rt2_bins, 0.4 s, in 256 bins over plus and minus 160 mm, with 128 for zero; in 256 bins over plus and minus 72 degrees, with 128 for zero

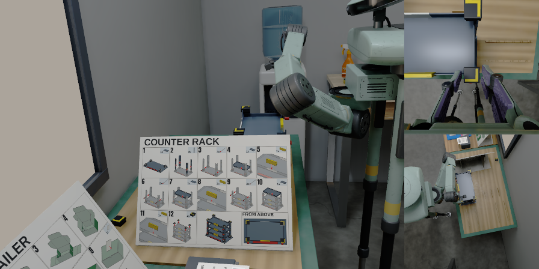R 448 -78 258, 21 0 -98, 0 -100 0, 42. Base. Camera 458 1263 627, 20 -92 -33, -98 -19 -7

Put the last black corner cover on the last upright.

0 147 118 157 128 128 128 149 128 128 128
